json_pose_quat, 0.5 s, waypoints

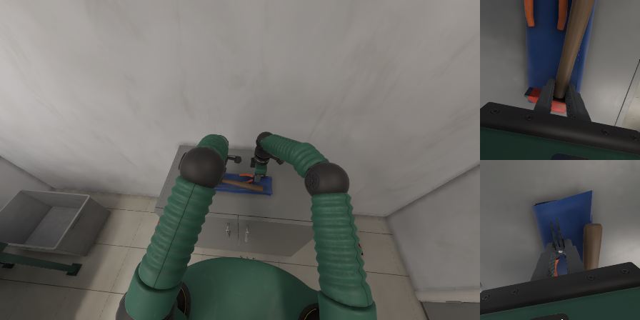R 594 -7 853, 0 5 -100, -100 -7 0, 19. L 558 176 850, 1 8 -100, -99 10 0, 22. Base. Head 8 52. Camera 110 11 1611, 61 9 -79, 14 -99 0
{"right": {"position": [0.594, -0.007, 0.853], "rotation": [0.018, -0.733, 0.680, 0.018], "gripper": 0.019}, "left": {"position": [0.558, 0.176, 0.850], "rotation": [0.031, -0.669, 0.742, 0.028], "gripper": 0.022}, "base": [0.000, 0.000, 0.000], "head": [0.141, 0.909]}

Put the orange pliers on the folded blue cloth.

{"right": {"position": [0.593, -0.011, 0.827], "rotation": [0.018, -0.732, 0.680, 0.016], "gripper": 0.000}, "left": {"position": [0.557, 0.176, 0.828], "gripper": 0.000}}
